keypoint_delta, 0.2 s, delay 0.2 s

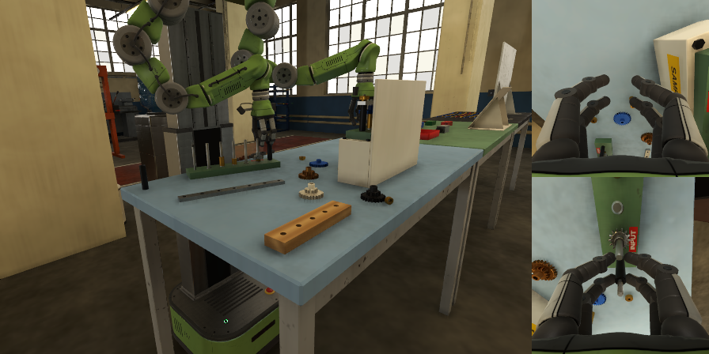R -9 163 1065, 6 100 3, -41 0 91, 11, tips 18 -13 147, 18 13 146, -18 13 146, -18 -14 146. L 373 113 1150, 0 100 0, 39 0 -92, 30, tips 18 23 147, 18 -23 147, -18 -23 147, -18 23 147. Base. Camera 1118, -1 27 96, 100 3 0

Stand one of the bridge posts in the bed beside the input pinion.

R500501500507500483492500517t500491500i500509501m500497495r500505494 L500500500499500505502500497t500499500i500500500m500500500r500500500 B500500500
